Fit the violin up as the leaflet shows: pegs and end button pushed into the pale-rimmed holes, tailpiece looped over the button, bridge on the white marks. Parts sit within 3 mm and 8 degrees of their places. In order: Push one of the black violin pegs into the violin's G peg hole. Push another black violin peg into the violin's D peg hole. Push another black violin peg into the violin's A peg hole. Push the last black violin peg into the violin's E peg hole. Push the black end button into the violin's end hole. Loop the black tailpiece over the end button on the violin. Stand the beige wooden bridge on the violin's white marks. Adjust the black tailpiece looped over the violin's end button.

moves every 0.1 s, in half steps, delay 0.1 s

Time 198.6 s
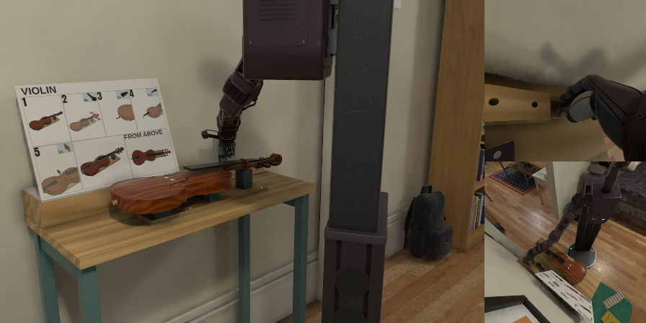C514 R481607653500600500493500600000t513533604i520545605m504545604r492535548l482534544e498530573

R501476496
R504466495500498497500
R507448490497496490500
R512432484495494484500
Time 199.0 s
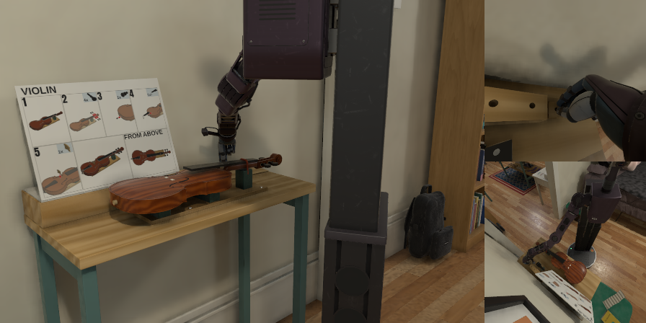C514 R481603653500600500492500600000t513534604i520545605m504545604r492535548l482534544e494530570

R520418477491490476500
R526412472488488466500
R534418465485484456500
R537430460482482451500
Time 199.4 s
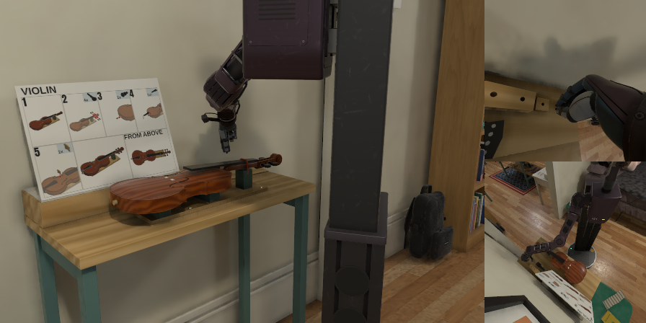C514 R485589649515599496487506599000t513534604i520545605m504545604r492535548l482534544e485529563

R540440457480480447500
R541446456478480443500e482496481
R542450454479478442500e480498480
R543454452479478442500e484502475
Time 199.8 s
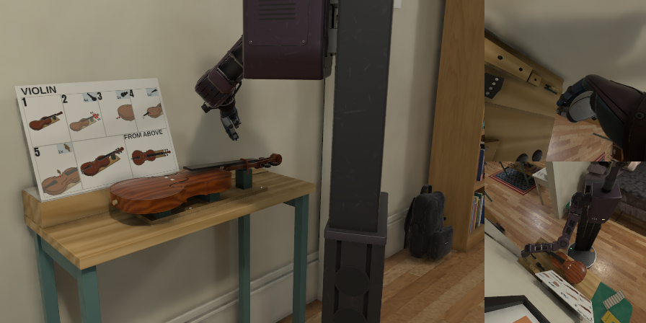C514 R493577642546588489480523595000t513534604i520545605m504544604r492535548l482534544e480528559

R546462452480478440500e493512472
R550472450480478440500
R552486447479478442500
R555496444479480442500
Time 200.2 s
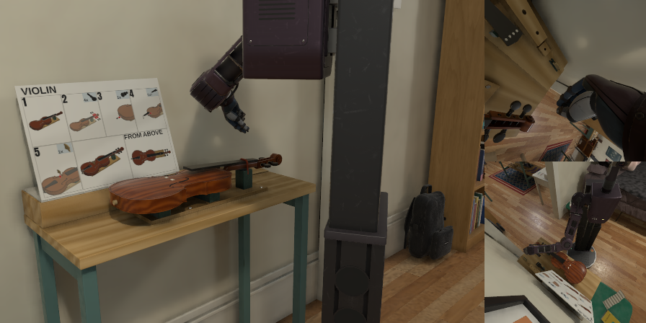C514 R504569632580559488479546587000t513534604i520545605m504544604r492535548l482534544e478532550

R556504442479480442500
R559506442480480443500
R556506445481480446500e551556446
R551506448483480450500e567558450
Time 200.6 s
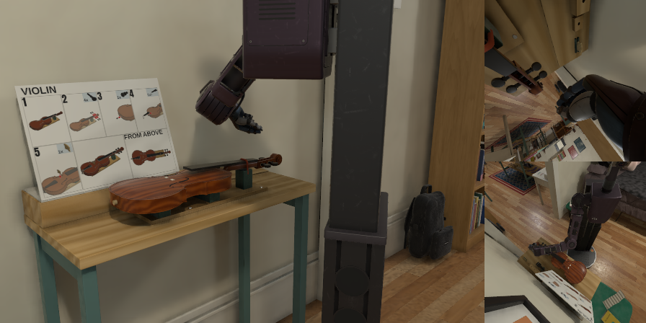C514 R513568623596529494487561578000t514535604i520545605m504544604r492535548l482534544e482539543

R541504458486484459500e568550463
R529504472490490473500e555534476
R514502485e532518491
R505500494t500509497i499493498m501497499r500501499l500501499
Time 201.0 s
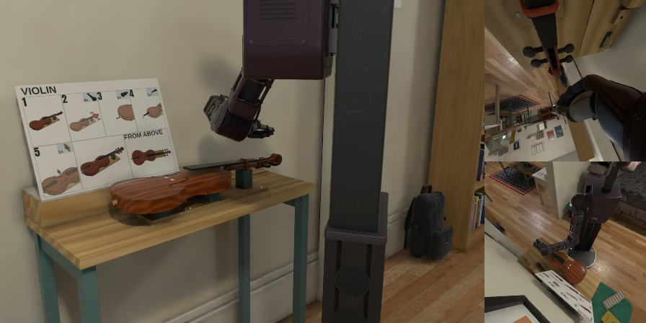C514 R522568615600501503497571571000t514535604i520545605m504544604r492535548l482534544e495549535

hold
hold
hold
B500501501
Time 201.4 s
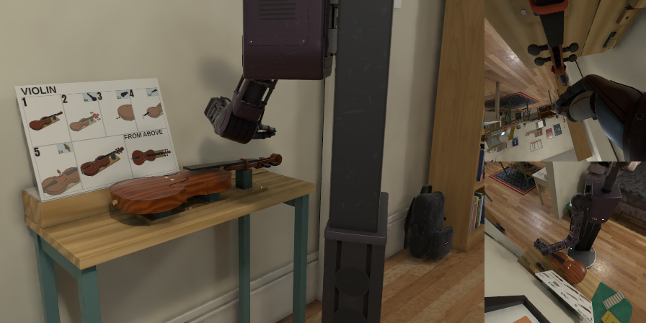C514 R522568615600500503498571571000t514534604i521545605m505544605r492535547l482535543e495549535

B502505507
B506512519
B510520532
B513528545
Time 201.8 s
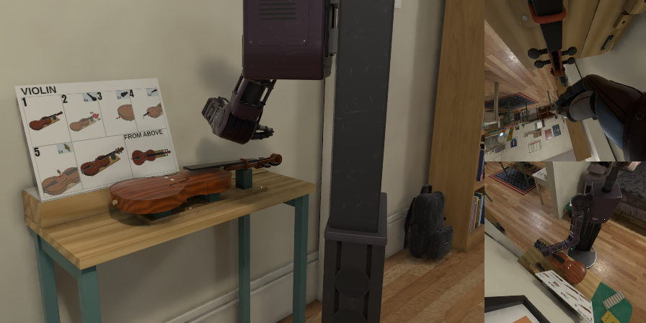C514 R516568613600500507495571570000t514534604i521545605m505544605r492535547l482535543e489549529

B516536555
B519542565
B520547571
B521550577
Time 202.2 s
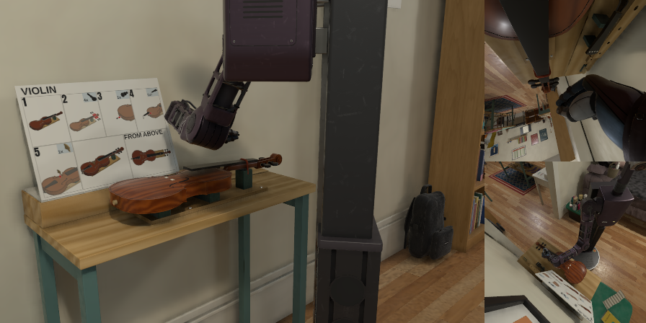C514 R488568598598500520486571569000t514534604i521545605m505544605r492535547l482535543e475549514

B521552580
B522552581
B521551579
B520549575
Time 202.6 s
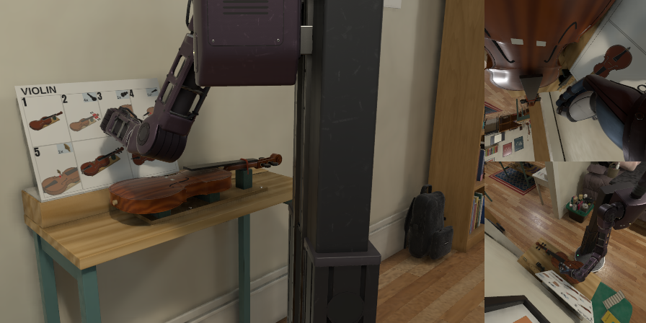C514 R442568563590500544469571563000t514534604i521545605m505544605r492535547l482535543e449549474

B519545569
B518539561
B515532551
B511525539
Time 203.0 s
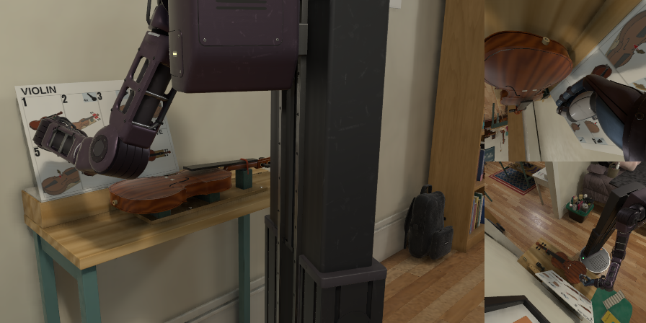C514 R418568532581500559458571557000t514535604i521545605m505544605r492535547l482535543e441549452

B508517527
B504509514
hold
hold
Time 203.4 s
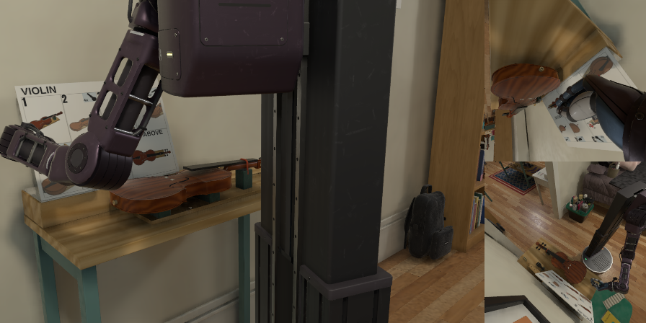C514 R408568516575500566453571553000t514535604i521545605m505544605r492535547l482535543e438549438

hold
hold
hold
hold
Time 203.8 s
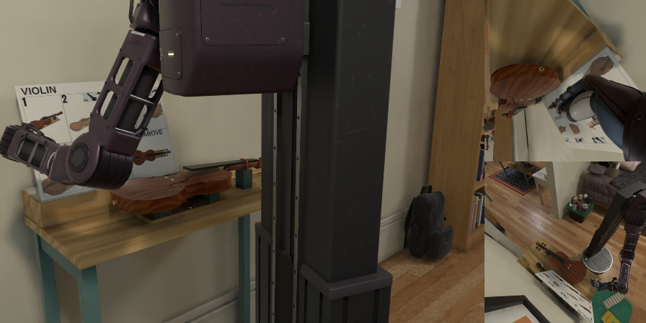C514 R408568517575500566453571553000t514535604i521545605m505544605r492535547l482535543e438549438

hold
hold
R503512500e507506510
R504526501500498500500e513508512
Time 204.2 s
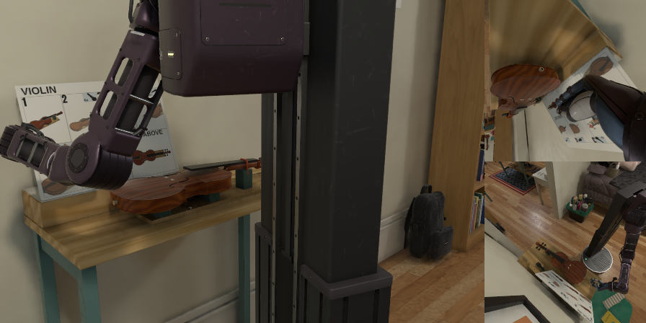C514 R408568517575500566453571553000t514535604i521545605m505544605r492535547l482535543e438549438

R508552503500496500500e513506510
R508572506500494500500e505502504
R510588507500494500500e502502507
R510590507499494502500e504504515
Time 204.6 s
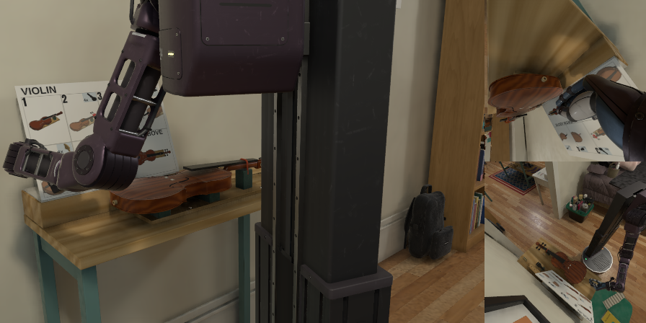C514 R409579518574500568452571552000t514535604i521545605m505544605r492535547l482535543e440550439

R511578508499494502500
R513564510
R513544510
R511530508
